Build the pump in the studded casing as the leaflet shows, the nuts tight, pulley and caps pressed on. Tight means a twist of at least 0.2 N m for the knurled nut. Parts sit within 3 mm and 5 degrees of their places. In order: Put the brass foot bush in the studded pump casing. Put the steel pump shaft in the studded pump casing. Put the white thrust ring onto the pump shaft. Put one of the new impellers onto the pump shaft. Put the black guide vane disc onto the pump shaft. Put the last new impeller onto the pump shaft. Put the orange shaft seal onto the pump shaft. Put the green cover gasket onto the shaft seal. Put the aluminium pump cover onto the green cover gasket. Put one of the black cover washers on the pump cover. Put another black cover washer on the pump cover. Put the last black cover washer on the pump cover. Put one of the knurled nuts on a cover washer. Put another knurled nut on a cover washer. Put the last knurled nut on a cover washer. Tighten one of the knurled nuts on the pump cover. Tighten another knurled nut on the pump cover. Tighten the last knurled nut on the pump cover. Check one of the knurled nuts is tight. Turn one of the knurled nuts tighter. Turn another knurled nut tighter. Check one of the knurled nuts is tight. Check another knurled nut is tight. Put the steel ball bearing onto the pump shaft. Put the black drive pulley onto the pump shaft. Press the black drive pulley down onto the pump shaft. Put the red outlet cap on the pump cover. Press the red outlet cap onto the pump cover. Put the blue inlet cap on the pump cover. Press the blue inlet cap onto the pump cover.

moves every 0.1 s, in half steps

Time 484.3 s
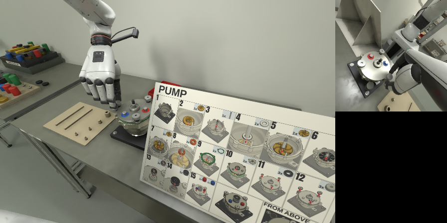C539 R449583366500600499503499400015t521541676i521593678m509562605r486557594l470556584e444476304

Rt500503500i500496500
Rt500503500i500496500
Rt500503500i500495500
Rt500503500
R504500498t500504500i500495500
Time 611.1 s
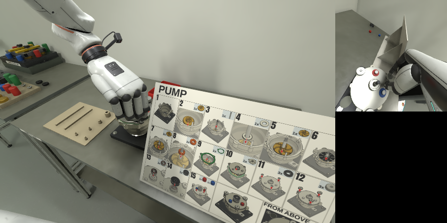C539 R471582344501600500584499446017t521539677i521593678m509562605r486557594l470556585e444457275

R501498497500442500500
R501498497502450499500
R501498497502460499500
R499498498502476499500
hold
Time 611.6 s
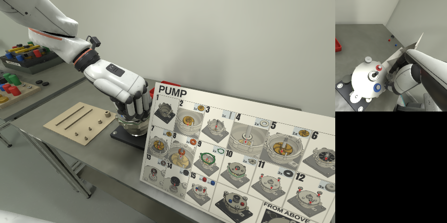C539 R471582344501600500599499485017t521539677i521593678m509562605r486557594l470556585e443453264

hold
hold
R502498499500500500500t500505500i500501500
hold
Rt500505500
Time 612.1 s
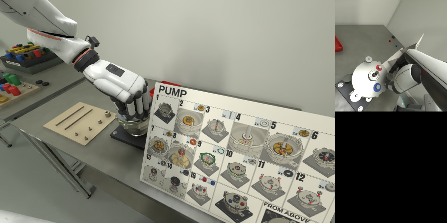C539 R471582344501600500599499486013t521544677i521594678m509562605r486557594l470556585e443453264

Rt500505500
Rt500504500
Rt500504500
Rt500501499i500499500
Rt500505498i501495499m500500499r500500498l500500498
Rt501509497i502491498m500500495r500500496l501500496
Rt501512496i502489497r500500496
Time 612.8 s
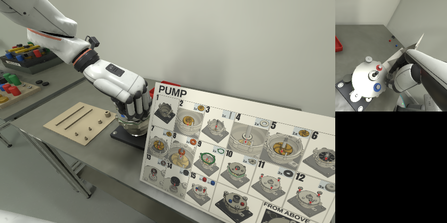C539 R471582344501600500599499486008t522548676i522592677m509562602r486557591l470556582e443453264

R502498499500506500500t501511497m500500495r500500496l501501496
R502498499500518500500m500500495r500500496l501501496
R502498499500534500500i501491498r500501496
R501498497500548500500m500500496r500501496l500501497
R501498497500556500500m500500496r500501496l500500497
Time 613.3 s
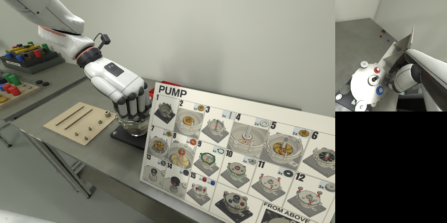C539 R471582344501600500590499457007t522548676i522591677m509562595r486558585l470557577e443455270

R501500497500560500500
R501500497498560501500t501511497m500500496r500501496l500501497
R501498497499558503500
R501500497501558502500m500501497r499501497
R503500496500558500500m500502498r499502498l499501499
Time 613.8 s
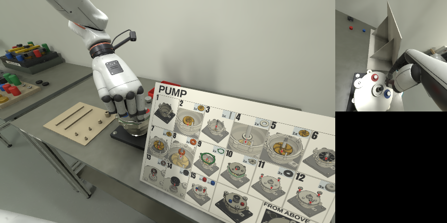C539 R470582344501600500557499418007t522548676i522591677m509562591r486559581l470558573e446460282

R503498496498558501500
R501498497499558503500
R500500496501558502500
R500498496501558502500
R502498495501558502500
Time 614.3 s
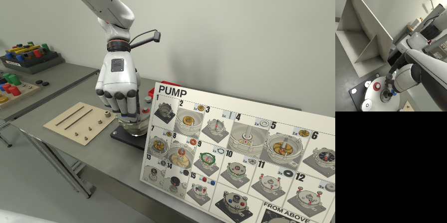C539 R470582345501600499499499400009t522547676i522590677m509564589r485560580l468559573e451465290

R502498495501558502500
R499498494501558502500
R499500494501558502500
R500500496501558502500
R499498494501560502500
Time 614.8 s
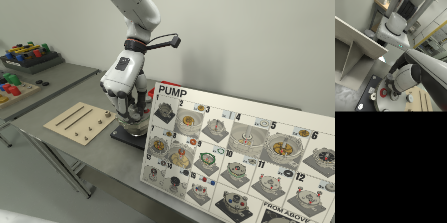C539 R471582345501600498445499416009t522547676i522589677m509564589r485560580l468559573e458466290

R499498494501552502500
R497500495501538502500
R497500495501524502500i501494498r500501499
hold
Rt502513496
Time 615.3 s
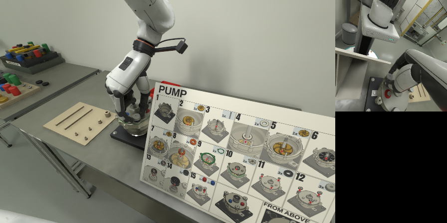C539 R471582345500600498425499434009t521546677i522589677m509564589r486561579l468559572e462465288

hold
Ri500494499
Rt501507498i500497499
Rt499500500i501500500
Rt500499500i501501500
Rt500499500i500502500
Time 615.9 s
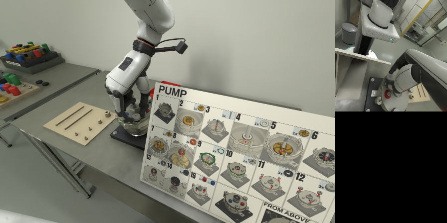C539 R471582345500600498425499434012t521544677i523590677m509564589r486561579l468559572e462465288

hold
Ri499500500
R501500497502494499500t500500499i500498500m500500501r500499501
R501498497502482499500t500497500i500499500m500499505r500498505l501498504
R498498496500466500500m500500503r500498506l501498505
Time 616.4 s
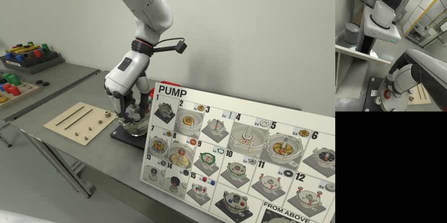C539 R470582345500600499430499429013t522543676i522590677m509563591r486560580l469559573e461465288

R499498498500450500500i500502501m500501506r500498508l500498506
R499500498500442500500i499502501m500500506r500499508l501499506
R499500498499442498500i499502501m500500506r500499507l501499506
R499500498499442498500r500499505l501499505
R500498500499440498500m500500503r500499503
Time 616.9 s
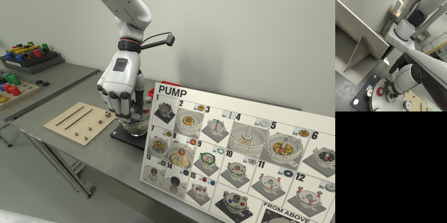C539 R470582345500600500475500403017t521540677i522593678m509563599r486558592l470556583e455466290

R499498498499442498500m499500503
R501500497499442498500m499500503r500500501
R501498497499440498500m500500503
R501498497499440498500m500499504
R501498497499442498500m500500502
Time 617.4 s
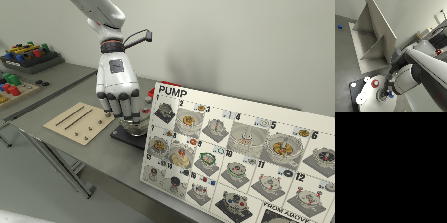C539 R470582344500600499531499405017t522540677i521593678m509563603r486557594l470556584e449463287

R499498498500442500500m500499502
R499498498500442500500
R501498497501442497500
R501498497501442497500
R501498497502442499500
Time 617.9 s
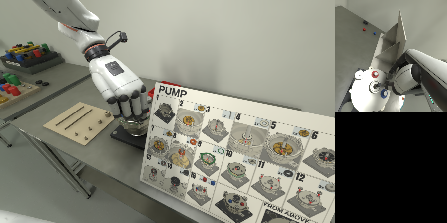C539 R470582344501600499577499437016t522540677i522593678m509562605r486557594l470556584e444458277

R501498497502442499500
R499498498500442500500
R499498498500448500500
R501498497502462499500
R501498497502476499500
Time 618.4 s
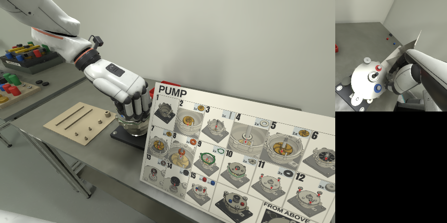C539 R471582344501600500598499481016t522540677i521593678m509562605r486557594l470556584e443453265

hold
hold
hold
Rt500505500i501494500
hold
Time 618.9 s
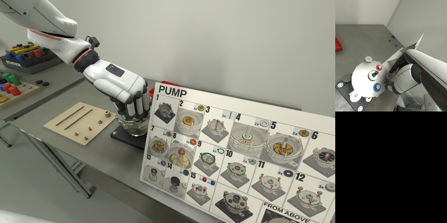C539 R471582344501600500599499486013t522542677i521592679m509562605r486557594l470556584e443453264

Rt500505500i500499500
Rt500504500
Rt500504500
Rt499504500
R502498499500506500500t500501499i501495499
R502498499500518500500t500505498i501490498m500500498r500500498l500500498
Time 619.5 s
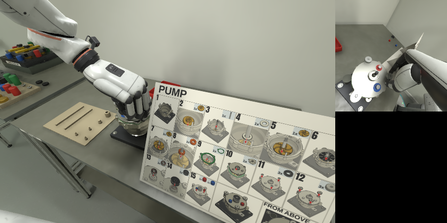C539 R471582344501600500599499484009t521547677i521592678m509562605r486557594l470556584e443453264

R501500497500534500500t501510497i502486497m500499495r500500496l500500496
R499500498500548500500t501512496i502487496r500500496l501500496
R499500498500556500500t501512497m500500495r500500496l501501496
R501500497500558500500m500500495r500500496l501501496
R501498497498558501500r500501496
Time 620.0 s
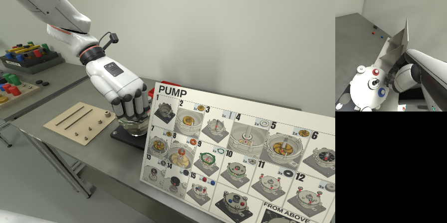C539 R471582344502600500582499442007t521547676i522589678m509561598r486557588l471556579e443457275

R501498497499558503500t502512497m500500496r500501496l500501497
R501498497501558502500m500500496r500501496l500501497
R501498497500558500500
R501500497498558501500m500500496r500501496l500501497
R501498497499558503500
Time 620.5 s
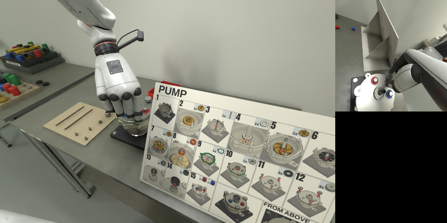C539 R470582344502600499537499407007t522547677i522589678m509561593r486558582l470558574e448462286

R500498496501558502500i501489497m500501497r500502497l499501498
R500498496501558502500
R500498496499558503500m500502499r499502499
R500498496501558502500
R500500496500558500500
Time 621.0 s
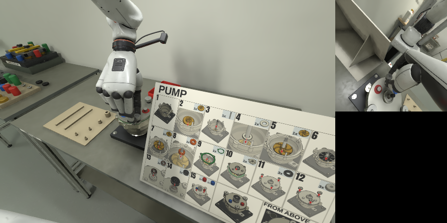C539 R470582345501600499482499402008t522546677i522588677m509563589r486560580l469559572e454466290

R500500496501558502500
R500500496501558502500
R500498496501558502500
R500498496501552502500
R500498496501540502500
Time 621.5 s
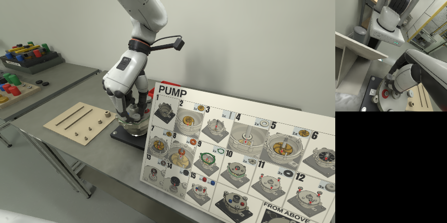C539 R470582345500600498433499426009t521546677i522588677m509563589r485561580l469559572e461466289

R497498495501524502500
R497498495503510501500
hold
Rt503514496i501492498m500501499r500501499l500501500
hold
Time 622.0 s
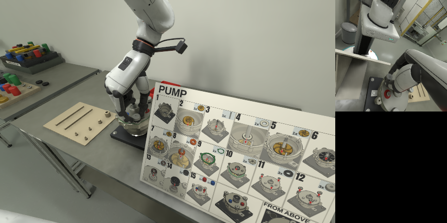C539 R470582345500600499425499434009t521546677i522587677m509564589r485561580l469559572e462465287

Rt501507498i500496499
Rt499500500i500499500m500499501r500499500l500499500
Rt500499500i500501500
Rt500499500i500502500
Rt500499500i500503500
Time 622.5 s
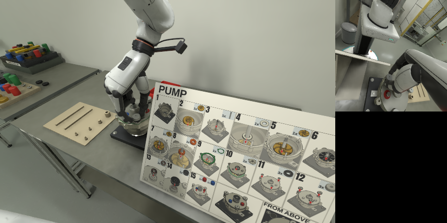C539 R470582345500600499425499434012t521542677i522588678m509563589r486560579l468559572e462465287

Rt500498500i500503500
hold
Rt500498500i500500499
Ri500499500m500500501r500500501l501500501
Rt500498499i499501500m500499507r500498506l501499502
R501498497500494500500t500499499m500498510r500498505l501498507
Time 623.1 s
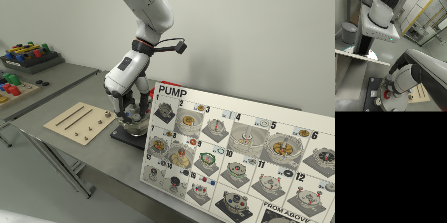C539 R470582345500600499426499433016t521540677i522591677m509563591r486559581l469559573e461465287

R501498497500482500500i499502501m500499507r500498509l501498505
R499498498500466500500l501498508
R500498500500452500500m500500503r500499506l501499506
R501500497499444498500r500500503l501499505
R501502497499442498500r500500503
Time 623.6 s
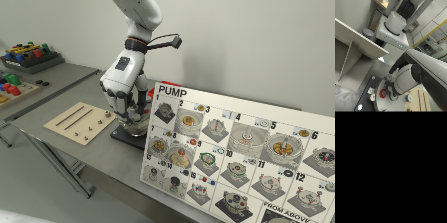C539 R470582345500600499453499412017t521539676i521594679m510561600r486557591l470555583e458466290

R499500498499440498500m499500503l500500501
R499500498499440498500m499500503r500500502l500500501
R498500496499440498500m499500503
R501500497499442498500m500501503
R501498497499442498500
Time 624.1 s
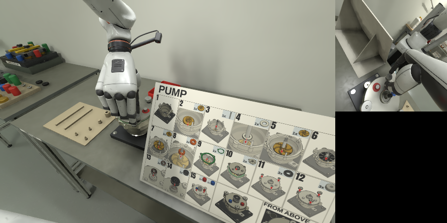C539 R470582344500600499509499400017t521539676i521594679m509560604r486557594l470555585e451464289

R501498497499442498500
R499498498499442498500
R499496498500442500500
R501496497500442500500
R502498499501444497500
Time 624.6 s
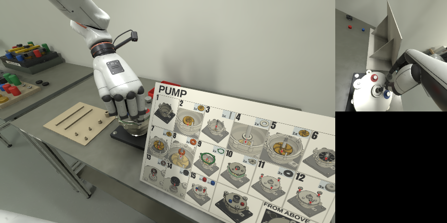C539 R470582344500600499561499421017t521539676i521594678m509561605r486557594l470555585e446460282

R501498497501442497500
R501498497502442499500
R501498497502442499500
R499498498500442500500
R499498498500450500500
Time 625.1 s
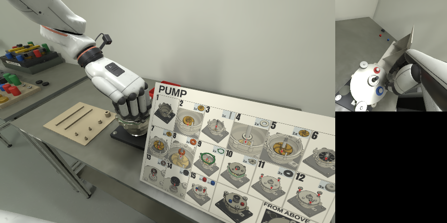C539 R471582344501600499594499466017t521539676i521593678m509561605r486557594l470555585e443455269

R501498497502462499500
R501498497502476499500
R501498497502490499500
hold
hold
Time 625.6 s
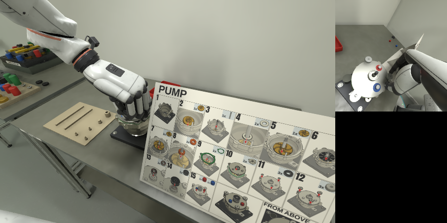C539 R471582344501600500599499486017t521539676i521593678m509561605r486557594l470555585e443453263

Rt500504500i501493499
hold
Ri500497500
Rt500503501i500500499
Rt500503501
